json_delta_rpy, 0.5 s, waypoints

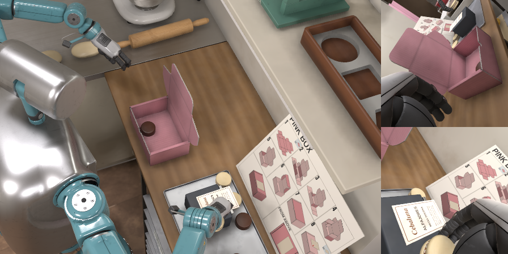R 363 -358 1045, 1 0 -100, 96 27 1, 45, tips 16 14 125, 21 74 125, 4 75 125. L 408 291 1061, 30 -6 -95, -35 92 -17, 36, tips 15 -21 124, 21 -72 125, 4 -72 125. Base. Camera -64 -740 2353, 35 44 -83, 83 -55 6

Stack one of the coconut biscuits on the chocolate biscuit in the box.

{"right": {"position": {"x": 17.8, "y": 112.5, "z": 17.1}, "rotation": {"roll": 0.3, "pitch": 0.3, "yaw": 16.9}, "grip": 0.32, "thumb": {"thumb_x": -1.0, "thumb_y": 13.0, "thumb_z": -1.0}, "index": {"index_x": -0.3, "index_y": -6.5, "index_z": -1.2}, "middle": {"middle_x": 0.3, "middle_y": -5.3, "middle_z": -1.2}}, "left": {"position": {"x": 0.1, "y": 0.1, "z": 0.0}, "thumb": {"thumb_x": -0.1, "thumb_y": 0.0, "thumb_z": 0.0}, "index": {"index_x": 0.4, "index_y": -0.7, "index_z": 0.4}, "middle": {"middle_x": 0.0, "middle_y": -0.1, "middle_z": 0.0}}, "base": {"forward": -0.1, "left": -0.1, "turn_left": 0.0}}
